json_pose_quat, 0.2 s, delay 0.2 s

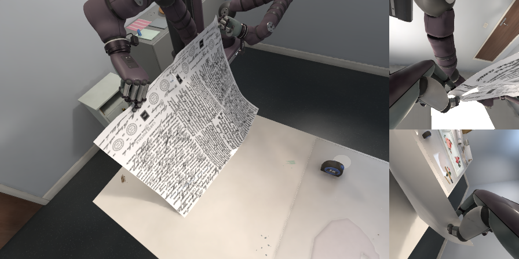R 256 -804 1355, -10 -53 -84, 99 -2 -10, 0, tips 13 37 139, 16 46 143, 7 37 65, -9 36 57, -23 35 52. L 257 -277 1330, 5 -83 55, 99 -2 -11, 0, tips 9 -34 140, 16 -45 143, 7 -38 65, -9 -36 58, -23 -35 52. Camera 664 -994 1754, -40 42 -81, 83 54 -13
{"right": {"position": [0.256, -0.804, 1.355], "rotation": [0.157, 0.675, 0.684, -0.230], "gripper": 0.000, "thumb": [0.013, 0.037, 0.139], "index": [0.016, 0.046, 0.143], "middle": [0.007, 0.037, 0.065], "ring": [-0.009, 0.036, 0.057], "little": [-0.023, 0.035, 0.052]}, "left": {"position": [0.257, -0.277, 1.330], "rotation": [0.600, 0.302, 0.363, -0.646], "gripper": 0.000, "thumb": [0.009, -0.034, 0.140], "index": [0.016, -0.045, 0.143], "middle": [0.007, -0.038, 0.065], "ring": [-0.009, -0.036, 0.058], "little": [-0.023, -0.035, 0.052]}}

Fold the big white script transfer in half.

{"right": {"position": [0.253, -0.804, 1.372], "rotation": [0.168, 0.678, 0.680, -0.223], "thumb": [0.016, 0.045, 0.137], "index": [0.018, 0.032, 0.136], "middle": [0.007, 0.037, 0.066], "ring": [-0.009, 0.035, 0.058]}, "left": {"position": [0.254, -0.278, 1.348], "rotation": [0.604, 0.310, 0.355, -0.642], "thumb": [0.015, -0.044, 0.137], "index": [0.017, -0.033, 0.137], "little": [-0.023, -0.035, 0.053]}}
